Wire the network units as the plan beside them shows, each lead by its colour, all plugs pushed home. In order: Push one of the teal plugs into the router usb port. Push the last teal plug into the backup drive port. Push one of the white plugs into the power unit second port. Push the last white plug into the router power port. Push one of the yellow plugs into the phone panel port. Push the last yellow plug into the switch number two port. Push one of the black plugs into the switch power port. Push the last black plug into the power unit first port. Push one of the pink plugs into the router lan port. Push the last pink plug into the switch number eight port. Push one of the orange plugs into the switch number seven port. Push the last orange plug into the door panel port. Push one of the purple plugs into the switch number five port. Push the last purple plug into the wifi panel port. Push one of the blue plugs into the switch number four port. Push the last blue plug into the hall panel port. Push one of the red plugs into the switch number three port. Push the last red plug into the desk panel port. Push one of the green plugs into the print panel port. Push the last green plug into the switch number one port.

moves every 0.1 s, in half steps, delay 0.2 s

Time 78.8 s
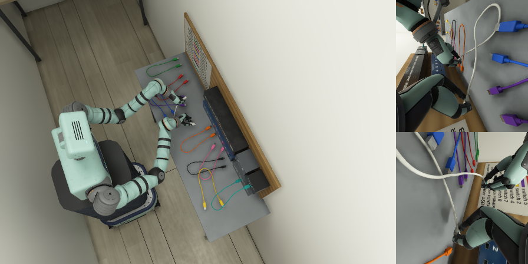C570 R496913418569571486520500598000t512530604i515548607m505537554e455886327 L485905451557571541442500582002t513472604i514452606m505462553e390904425

R481454432502468500500t505528487i505471485e545502413 L476440442498482498500t505478490i497522488e499504492
R478470424502464498500e540504401 L481450450500482500500t508476489i502525486e504500496
R478476424502464498500 L484460463500486500500i504524487e503494512
R476480426500464500500t505527487 L490476481e501494512
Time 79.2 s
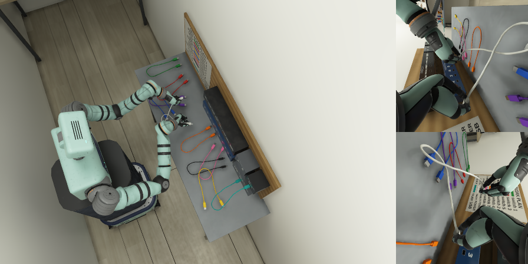C570 R492900407571571501500498600000t512529604i514547607m505538553e464887310 L480891441552571548432500573001t510471604i514453605m505462553e388904426

R476480428500464500500
R477478430502464500500 Lt505481492i503518492
R477478432502464500500 Lt504488496i502510496
R482480444500470502500 Lt503488496
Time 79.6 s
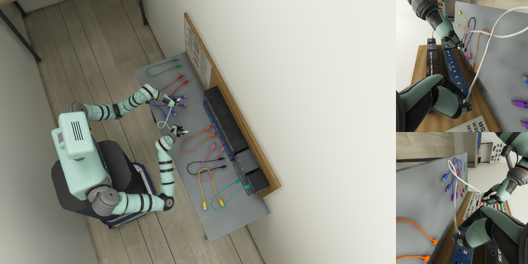C570 R486895390568569524470497595000t512529604i514547606m505538553e469884288 L479887438550571550429500570001t514471604i514453605m505462553e388903428

R488484457500478502500
R492492477500488500500 Lt500489496i501512495
hold
R498498500t504521492i504477490
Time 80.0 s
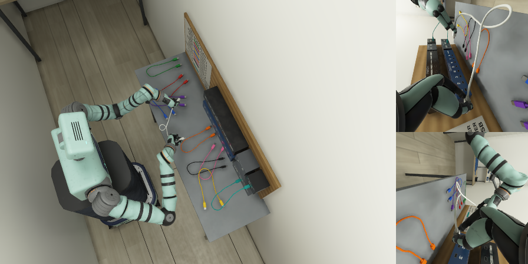C570 R483892381563569535455496589000t513529604i514547607m505538553e471879275 L479887438550571550429500570002t516471604i514452606m505462553e388903428

Rt503513496i502485495
Rt503514495
hold
hold
